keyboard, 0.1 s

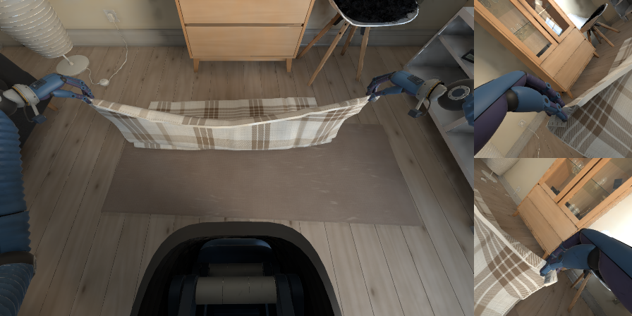R 544 505 511, -20 90 38, -45 -43 79, 7, tips 14 29 145, 15 51 143, 5 52 141, -11 45 137. L -598 508 503, 25 87 43, -45 50 -74, 8, tips 13 -22 145, 22 -45 143, 5 -45 143, -10 -44 138. Camera 981, 0 91 42, 100 0 0

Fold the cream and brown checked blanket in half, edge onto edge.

R> f19 s18 k1 x7 L> f19 s18 k1 x8
